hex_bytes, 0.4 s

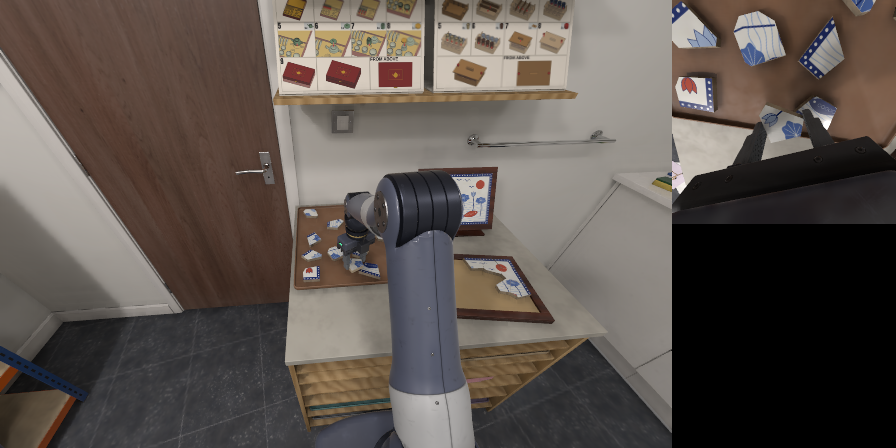R 62 604 547, 0 100 -1, 84 0 54, 54. Base. Camera 1492, 0 63 77, 100 0 0

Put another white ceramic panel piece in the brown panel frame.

6CC99E79B7F87F9B8F9AF800800800
